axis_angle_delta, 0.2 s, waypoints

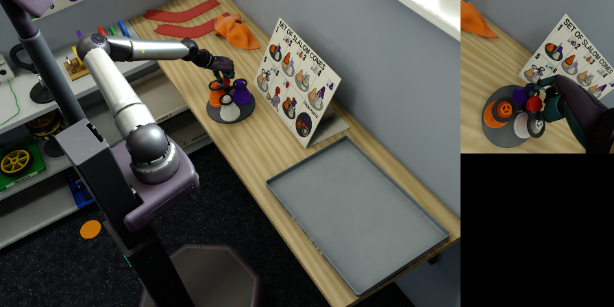R 516 305 143, 0 0 -100, 98 -22 0, 12, tips -4 28 124, 34 65 125, 6 45 69, -10 41 62, -22 40 57. Base. Camera -191 -992 1434, 29 58 -76, 79 -60 -16

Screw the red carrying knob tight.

position: 0.0 0.0 0.0; gripper: 0.0; thumb: 0.9 0.9 0.0; index: -0.6 -0.9 -0.2; middle: 0.0 0.0 -0.1; ring: 0.0 0.0 -0.1; little: 0.1 0.0 0.0
